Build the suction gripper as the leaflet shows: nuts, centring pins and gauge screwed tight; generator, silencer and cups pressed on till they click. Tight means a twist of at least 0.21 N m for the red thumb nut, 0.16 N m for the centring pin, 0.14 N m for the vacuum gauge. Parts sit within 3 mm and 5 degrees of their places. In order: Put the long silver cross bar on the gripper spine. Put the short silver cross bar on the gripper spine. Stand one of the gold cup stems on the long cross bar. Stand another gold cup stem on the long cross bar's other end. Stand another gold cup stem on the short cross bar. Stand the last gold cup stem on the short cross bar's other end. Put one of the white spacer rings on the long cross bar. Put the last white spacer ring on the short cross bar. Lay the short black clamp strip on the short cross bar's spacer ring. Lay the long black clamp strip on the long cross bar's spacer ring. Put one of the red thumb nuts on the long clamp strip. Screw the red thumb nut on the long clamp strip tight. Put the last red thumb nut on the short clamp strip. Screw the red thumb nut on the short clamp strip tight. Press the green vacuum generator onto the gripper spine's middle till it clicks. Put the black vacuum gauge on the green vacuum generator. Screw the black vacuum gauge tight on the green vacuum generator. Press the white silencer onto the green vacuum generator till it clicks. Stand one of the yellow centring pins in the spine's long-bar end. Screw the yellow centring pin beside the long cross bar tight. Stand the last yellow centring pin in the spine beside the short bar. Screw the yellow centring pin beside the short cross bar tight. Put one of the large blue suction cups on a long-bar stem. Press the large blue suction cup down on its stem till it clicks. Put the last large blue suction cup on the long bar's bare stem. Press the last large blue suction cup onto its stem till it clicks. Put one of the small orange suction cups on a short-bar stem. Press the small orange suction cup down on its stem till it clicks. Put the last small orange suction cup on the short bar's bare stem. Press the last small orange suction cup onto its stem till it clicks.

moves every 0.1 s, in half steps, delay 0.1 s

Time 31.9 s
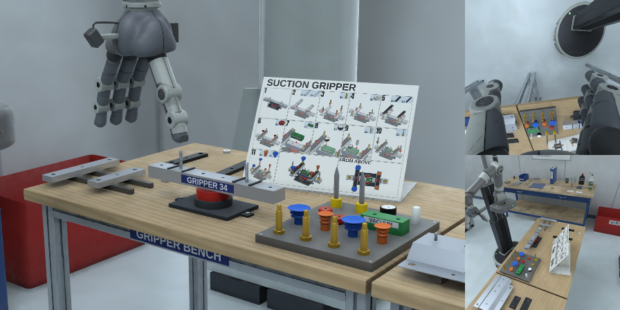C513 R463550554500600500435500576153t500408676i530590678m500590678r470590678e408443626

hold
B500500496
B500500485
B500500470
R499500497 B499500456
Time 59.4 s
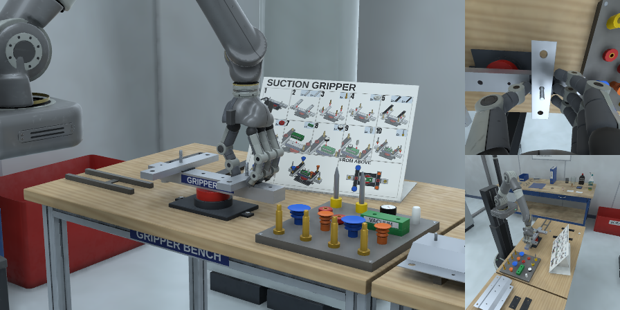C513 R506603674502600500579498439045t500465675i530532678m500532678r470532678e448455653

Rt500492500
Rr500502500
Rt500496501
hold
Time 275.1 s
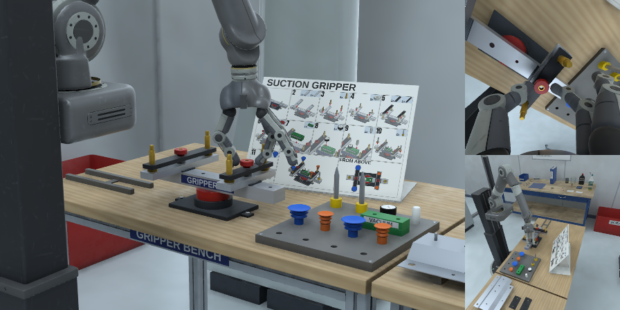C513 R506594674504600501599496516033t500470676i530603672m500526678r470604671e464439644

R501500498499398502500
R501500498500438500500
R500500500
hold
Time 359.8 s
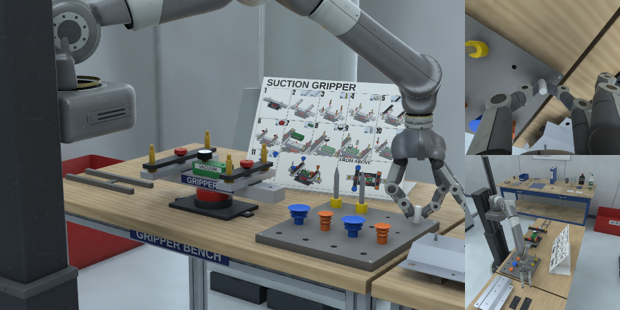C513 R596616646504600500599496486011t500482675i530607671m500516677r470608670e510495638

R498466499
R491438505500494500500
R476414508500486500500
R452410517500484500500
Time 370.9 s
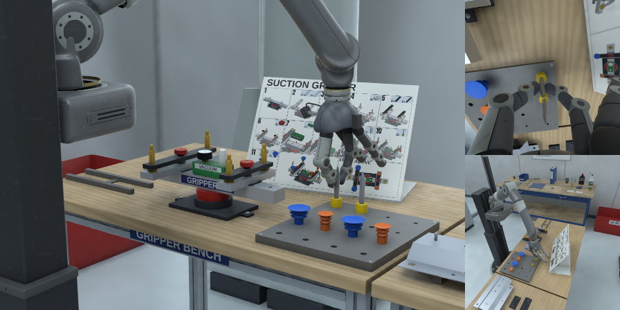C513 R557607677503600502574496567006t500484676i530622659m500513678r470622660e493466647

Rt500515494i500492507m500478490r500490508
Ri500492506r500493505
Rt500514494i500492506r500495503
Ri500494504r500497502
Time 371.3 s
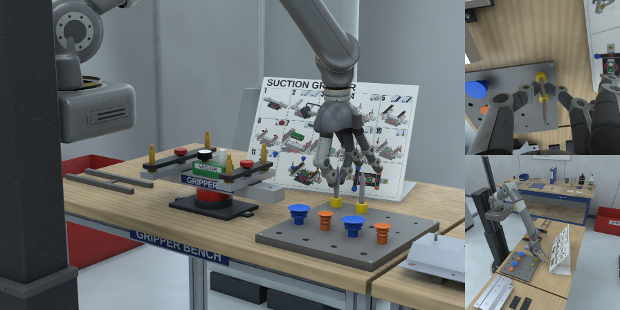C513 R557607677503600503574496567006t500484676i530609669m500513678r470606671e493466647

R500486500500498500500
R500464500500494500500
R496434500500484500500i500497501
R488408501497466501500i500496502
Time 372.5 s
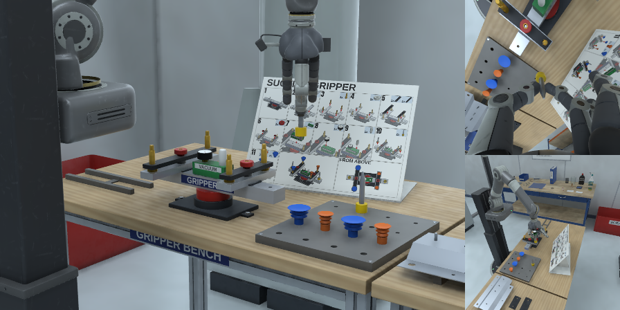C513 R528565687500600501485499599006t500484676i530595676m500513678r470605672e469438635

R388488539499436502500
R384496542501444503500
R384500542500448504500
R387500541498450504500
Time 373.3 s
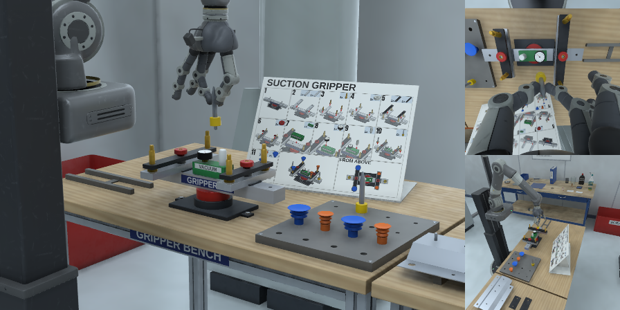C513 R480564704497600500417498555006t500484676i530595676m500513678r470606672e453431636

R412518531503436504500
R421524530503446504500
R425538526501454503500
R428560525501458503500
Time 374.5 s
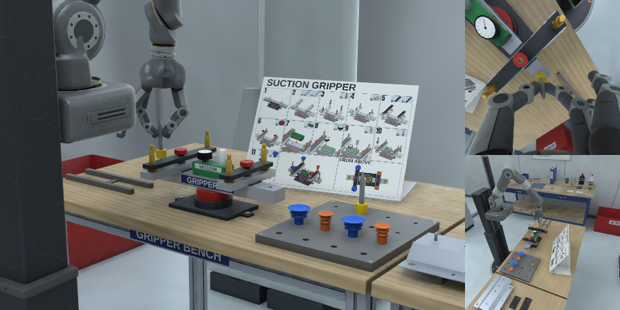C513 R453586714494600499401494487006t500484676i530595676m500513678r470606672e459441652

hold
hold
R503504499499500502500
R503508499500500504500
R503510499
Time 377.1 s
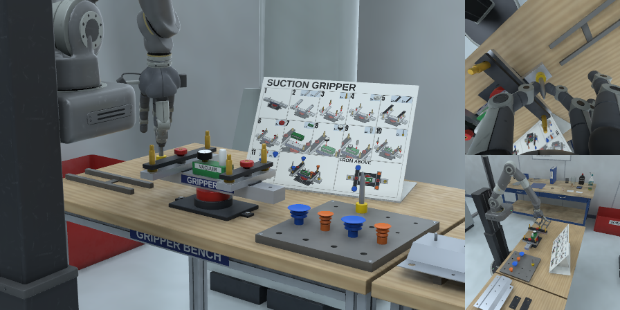C513 R453590714500600509497491600006t500485675i530595676m500513678r470606672e439437658

R499502502500604500500
R499502502498596499500m500477489
R500500500498558499500
R500500500500518500500
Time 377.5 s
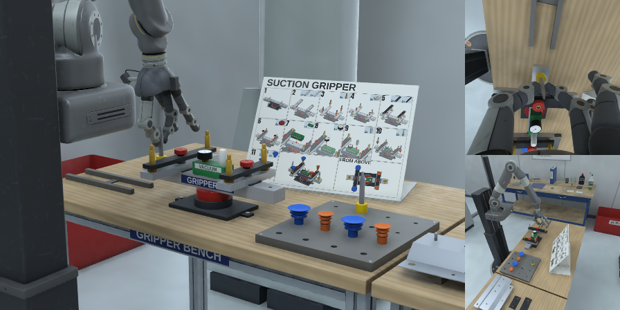C513 R453591714505600506565492575006t500485675i530595676m500513678r470606672e427438662

hold
hold
Rt500507497m500488495r500501499
Rt500499500m500499500r500501500
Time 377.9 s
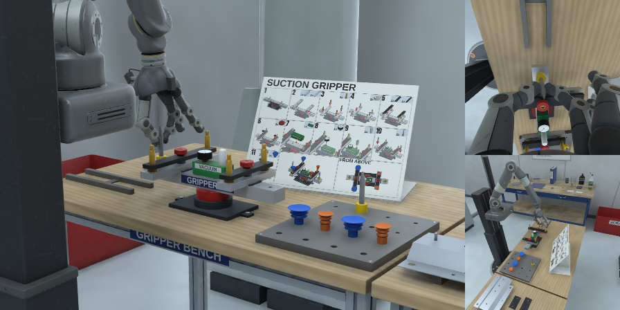C513 R453590714505600506567492573006t500484675i530595676m500513678r470606672e427438661

R500502500500498500500t500498500m500501500
R500502500500490500500t500497500m500503500r500502499
R501500498500454500500t500497500m500503500
R501500498503414499500r500499501
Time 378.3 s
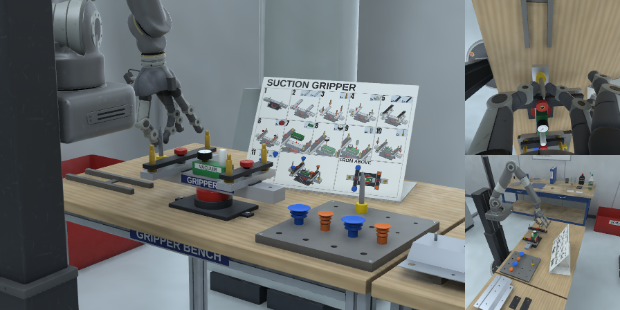C513 R452591714505600507561492579011t500482676i530595676m500516678r470606671e430438661

R503498499503396499500t500499500m500502500r500499500
R503498499503392499500t500499500i500514493r500509494
R503498499502394501500i500517491r500512491
R503500499501396503500t500499500i500521488r500512491
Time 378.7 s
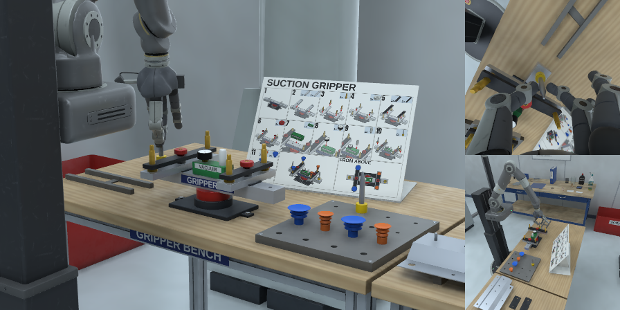C513 R453590714499599510486490598015t500480676i530601673m500518678r470606671e444437656

R502498501503398504500i500517488r500514489
R502498501503398504500i500513490r500513490e561516485
R502500501501398503500i500508493r500510491
R501500503501396503500r500505495
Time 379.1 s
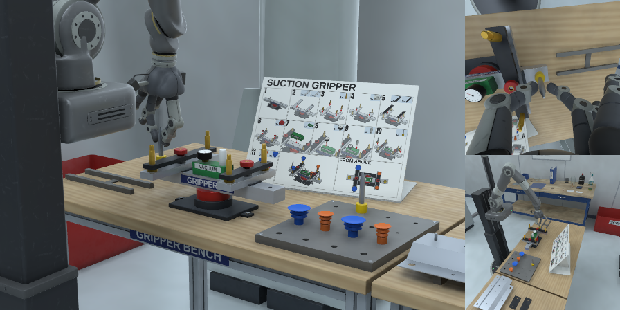C513 R453590714489599506414488549016t500479676i530622659m500518678r470621660e458441653

R501500503500394504500r500503497
R502500501500394504500i500501499
R500500500501394503500
R499498502499394502500r500501499
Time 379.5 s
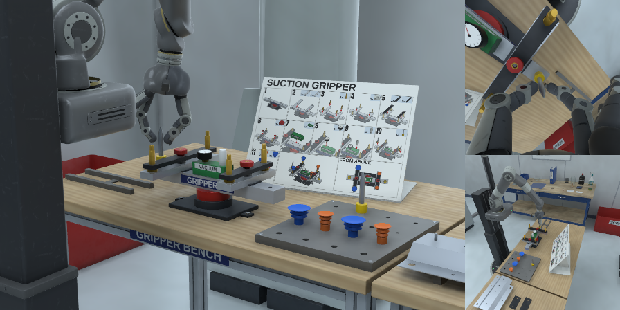C513 R453590714486599497403485479016t500479676i530624657m500518678r470624657e469447652

R499498502499426502500
R499500502499472502500
hold
hold
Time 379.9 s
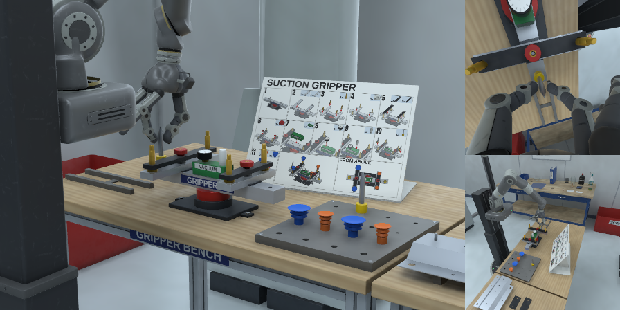C513 R453590714487599491422484440016t500479676i530624657m500518678r470624657e471449653

Rt500505500m500494500
hold
R501500498500502500500m500494500
Rt500499500m500494500
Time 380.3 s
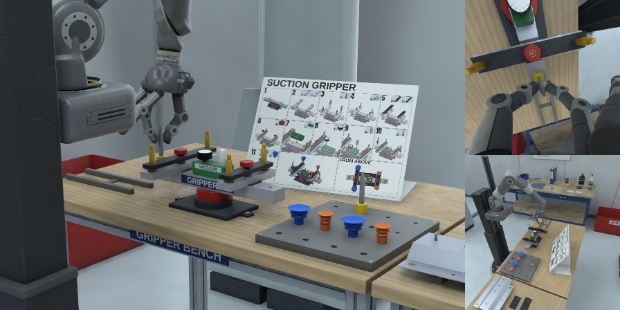C513 R453590714487599491421484441009t500482676i530624657m500514679r470624657e471449653

R498500499500502500500t500505498i500499501m500491496r500498502
R498502499500510500500t500511495i500493506m500484492r500495504
R501502498500548500500t500516493m500479489r500493506
R501500498500588500500i500492506r500492506
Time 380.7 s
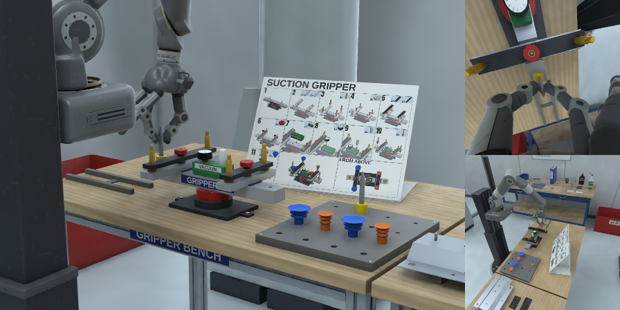C513 R453590714487599492416484448007t500482676i530621660m500512678r470622659e470448653

R501500498500608500500i500492506r500492506
R499498497500612500500i500492506r500492506
R499498497500610500500i500492505r500492505
R499500497500608500500i500492505r500492505
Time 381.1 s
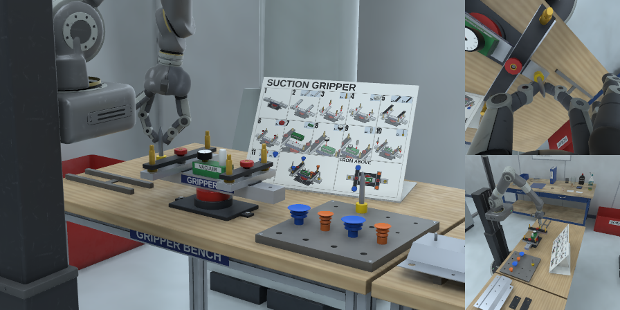C513 R453590714485599504405485526006t500483675i530612667m500512678r470612666e463442651

R498498499500606500500i500492505r500492505e439474506
R498498499500604500500i500492505r500492505
R498500499500598500500i500492505r500492504
R498500499500594500500i500494503r500492504
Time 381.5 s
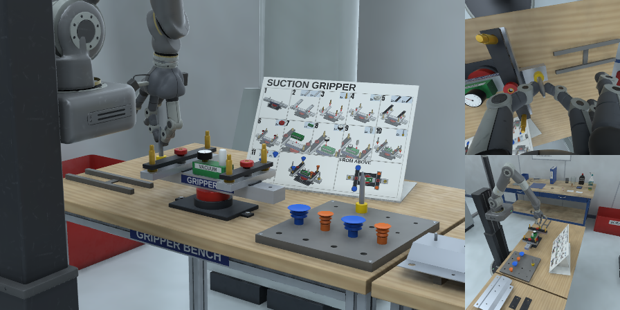C513 R453590714492599513453485587006t500483675i530602673m500512678r470603672e450438653

R498498499500590500500r500493504
R498498499501586498500
R497500501501586498500i500497501
R497498501500584500500
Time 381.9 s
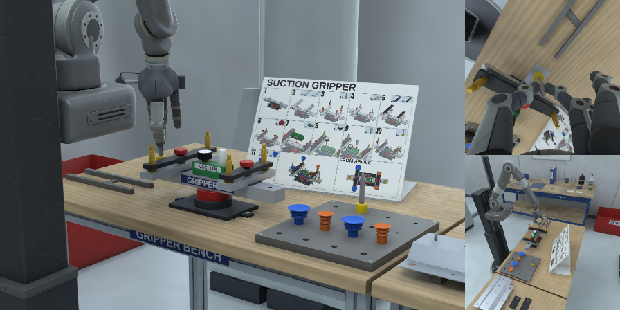C513 R453590714503599515520484597006t500483675i530597675m500512678r470596676e434436657

R499498502498582499500
R499500502499584497500
R499500502501590498500
R499500502501594498500
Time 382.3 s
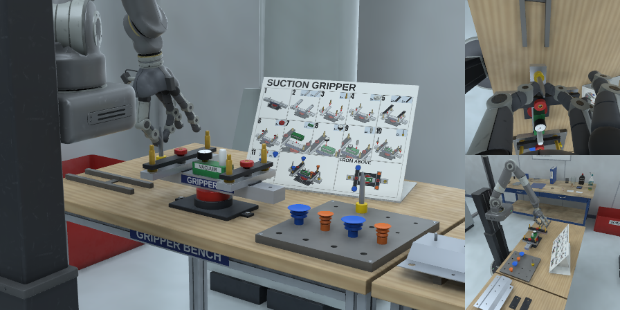C513 R453590714511599510575485564006t500483675i530595676m500512678r470595677e419438662

R499500502498600499500
R499500502498608499500e416536531
R501500503501612498500
R501500503501610498500
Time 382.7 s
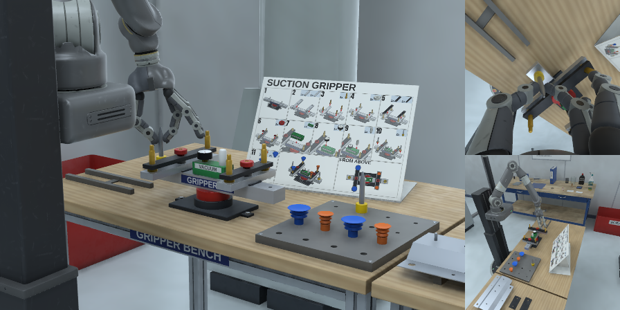C513 R453590714515599498598485490006t500483675i530595676m500512678r470595677e402445668

R502498501500584500500
R502498501498540499500
hold
hold
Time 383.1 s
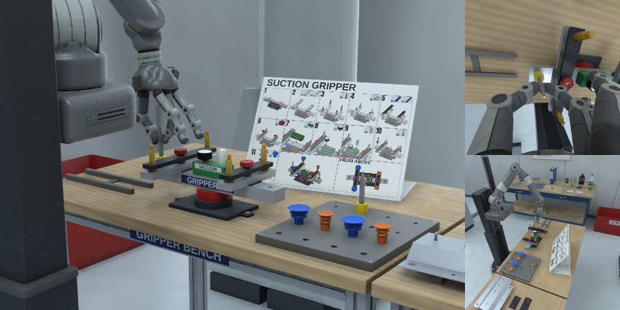C513 R453590714513599491581484443006t500483675i530595676m500512678r470595677e396450672

hold
hold
R500498500500498500500t500507498m500489496
R500500500500490500500t500501500m500499500
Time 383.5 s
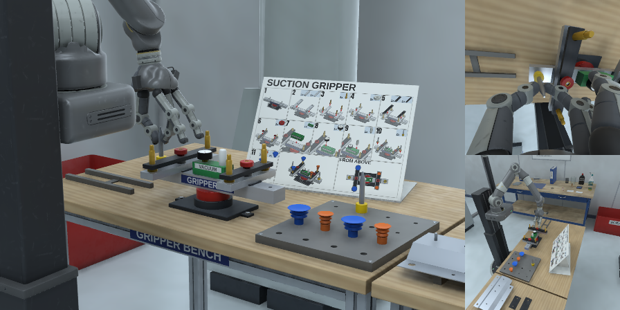C513 R453590714513599491581484444006t500483675i530595676m500512678r470595677e396450672

R501500498500450500500t500498500m500501500
R501500498500410500500t500497500m500503500
R501500498500392500500
R499500497502388501500t500498500
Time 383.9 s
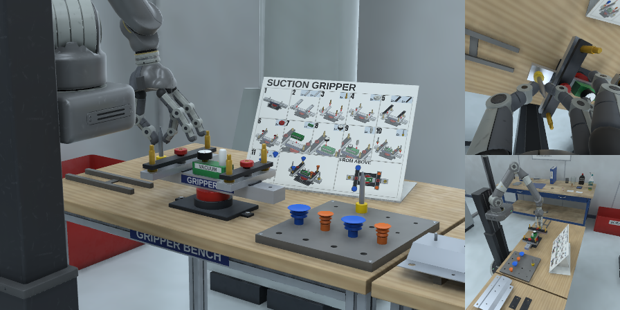C513 R453590714516599498598484488011t500480676i530595676m500515678r470595677e404444667

R499498497502392501500
R501498498500396500500i500511494m500503500r500511494
R501498498500404500500t500501500i500519489r500517491
R503498499499414502500i500520488r500523486
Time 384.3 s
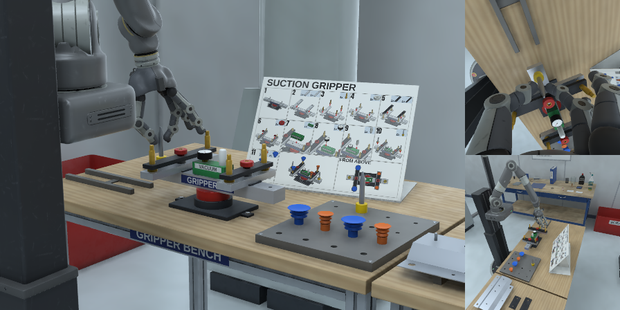C513 R453590714513599510575484565015t500479676i530600674m500517678r470599674e421437661

R503500499499416502500t500501500i500518488
R501500498499416502500t500499500i500512491r500510492
R501500498499418502500t500499500r500506495
R500500500501418503500i500504497r500505496
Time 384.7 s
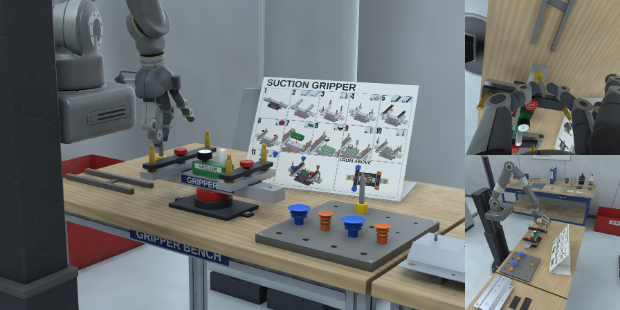C513 R453590714504599515519485597016t500479676i530621660m500518678r470619662e437436656

R502500501501414503500i500503498
R503500499499412502500r500504496
R503500499499406502500r500504497
R502500501499402502500i500501499r500504496
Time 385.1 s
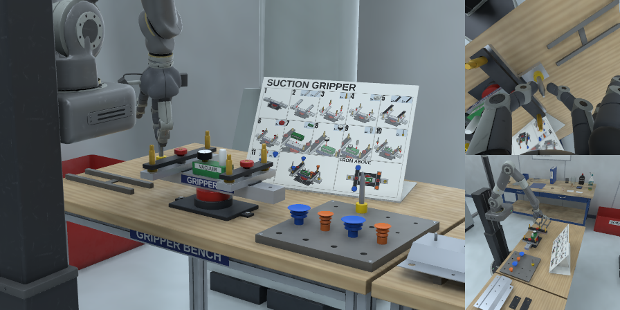C513 R453590714493599514453485587016t500479676i530624658m500518678r470621660e452438652

R502500501499398502500r500503497
R502502501499396502500e554526499
R499502502499392502500
R497500501500390500500
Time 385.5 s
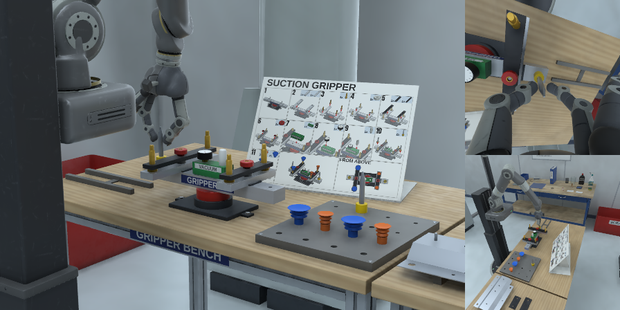C513 R453590714485599504405485526016t500479676i530623658m500518678r470625657e465444651

R499500502500390500500
R499500502500390500500
R502502501500418500500
R500502500498464499500
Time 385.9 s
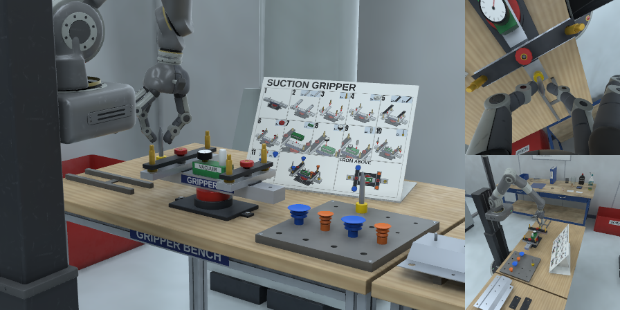C513 R453590714487599492417485446016t500479676i530623658m500518678r470625657e471449653

R498500499
R498500499500502500500
hold
Rm500498500
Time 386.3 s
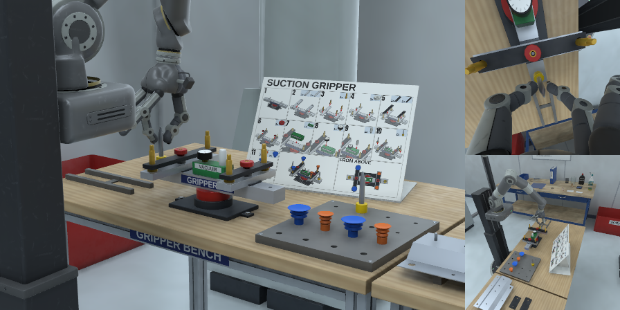C513 R453590714488599491422485440016t500479676i530623658m500518678r470625657e471449654

Rt500505500m500494500
R500500500500502500500
Rm500494499
R500498500500502500500t500499500m500494499
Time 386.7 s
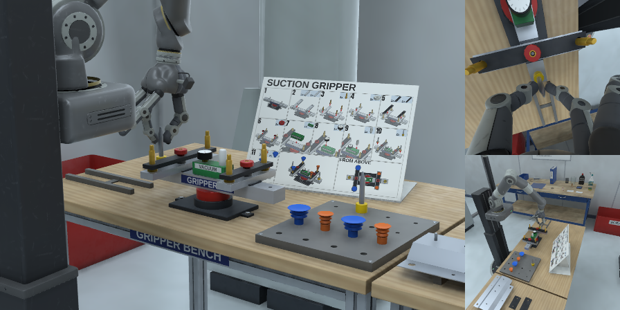C513 R453590714488599491421485441010t500481676i530623658m500514679r470625657e471449654

Rt500504498i500501499m500493497r500499501
R498500499500502500500t500509496i500498502m500485493r500493506
R500500500500532500500t500515494i500493505m500479490
R500500500500574500500t500515494i500491507m500479490r500492506
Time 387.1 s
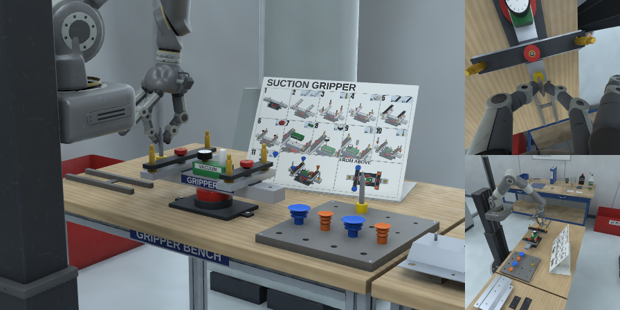C513 R453590714487599491418484444007t500482676i530622660m500512678r470621660e470449653

R501498498500600500500i500491507r500492506
R501498498500610500500i500495504r500492506
R501498498500612500500i500498501r500492505
R499498497500610500500r500492505
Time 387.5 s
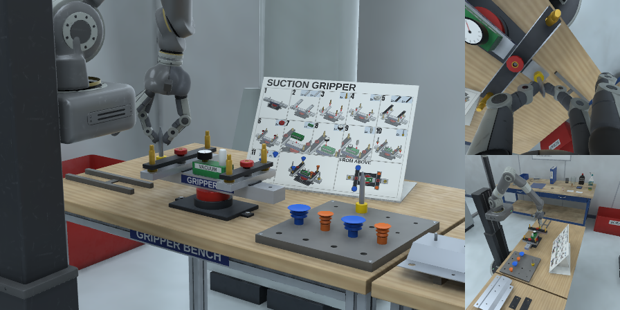C513 R453590714485599502403485518006t500483675i530609669m500512678r470612667e464443651

R499498497502606501500i500499500r500492505
R498498499500604500500i500496503r500492505
R498498499500600500500i500494504r500492505
R498498499500594500500
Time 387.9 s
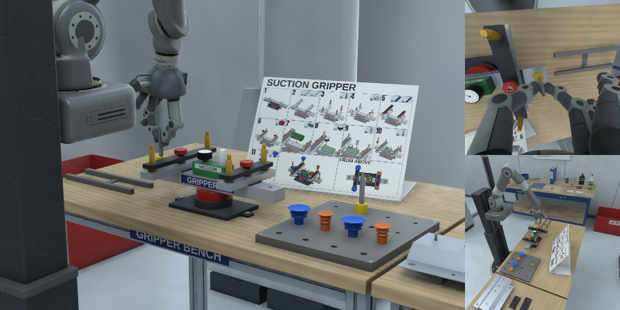C513 R453590714492599513447485584006t500483675i530607671m500512678r470603673e451438653

R498498499500590500500i500500499r500496502
R498498499500588500500i500501499
R498498499500584500500i500500499
R500498500499582497500i500495502r500499500
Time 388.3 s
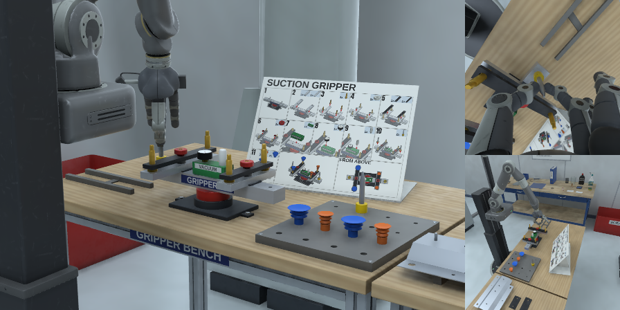C513 R453590714501599516514484598006t500483675i530604672m500512678r470597676e437436656

R500498500499582497500e414504525
R497498501500584500500i500494503r500498501
R499500502500586500500i500494503r500498501
R500500500498592499500
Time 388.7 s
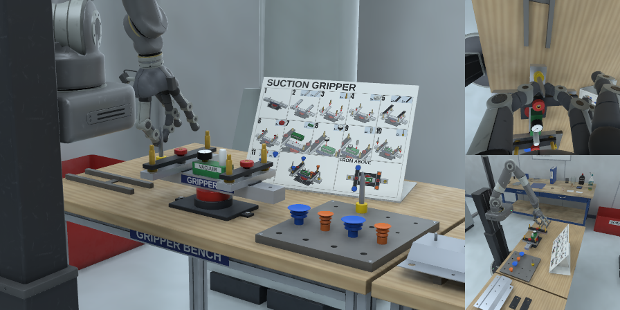C513 R453590714510599511571485569006t500483675i530598675m500512678r470596676e420438661

R499498502499598497500
R499500502499604497500
R500500500500610500500
R500500500500612500500
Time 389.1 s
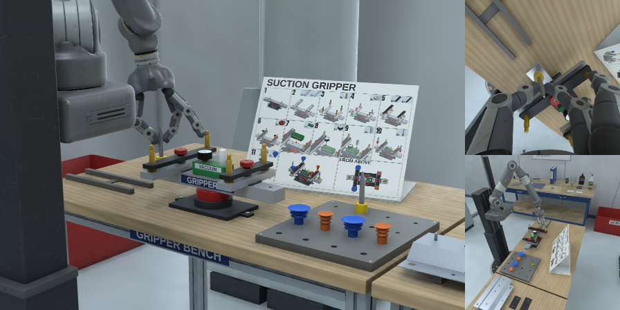C513 R453590714515599500599485499006t500483675i530595676m500512678r470595676e404444668

R500498500498600499500
R500498500498558499500
hold
hold
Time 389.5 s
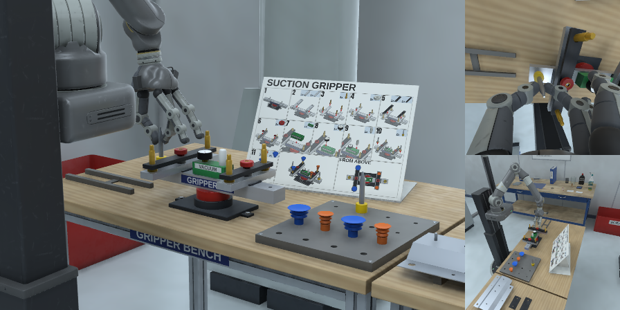C513 R453590714512599491581485443006t500483675i530595676m500512678r470595676e397450672

hold
hold
hold
hold
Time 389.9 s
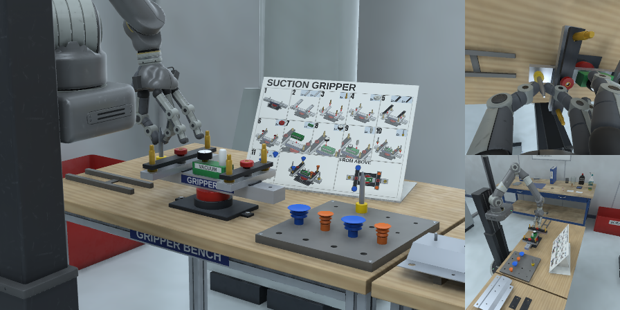C513 R453590714513599491582485444006t500483675i530595676m500512678r470595676e397450672

hold
Rt500510496m500485493
R501496498500492500500t500503499m500496498
R501496498500452500500t500499500m500501500
R499498497500410500500t500498500m500502500
R502498496500390500500t500496500m500503500
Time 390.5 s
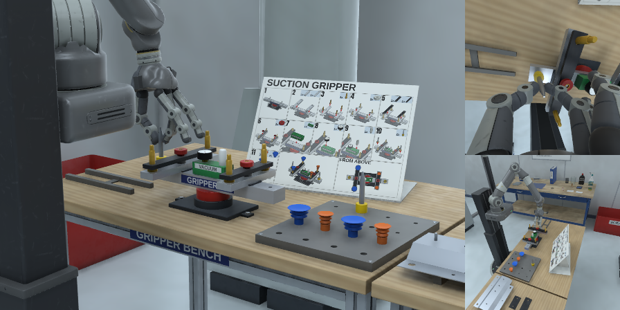C513 R453590714514599494593485467009t500481676i530595676m500514678r470595676e402446669

R502498496500388500500
R500498500502392501500
R500500500502398501500i500506497m500503500r500505497
R501500498500406500500t500501500i500517491r500517491
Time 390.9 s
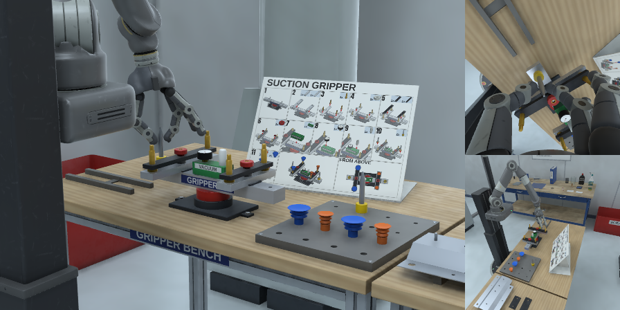C513 R453590714514599508586484549015t500478676i530595676m500516678r470595676e417438662

R501498498500412500500i500523486r500519489
R501498498499416502500i500521486r500519488
R503500499499418502500i500514490m500501500r500513490
R503500499499418502500i500508493r500511491
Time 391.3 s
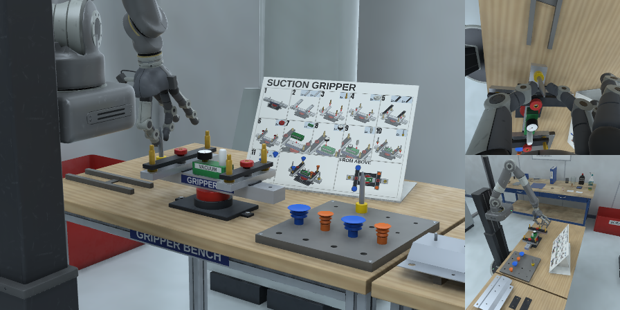C513 R453590714506599514535484592016t500479676i530618663m500518678r470615665e433436657

R500500500499416502500i500504496
R502500501501414503500i500503497
R503500499501412503500r500502498
R503500499499408502500i500505496
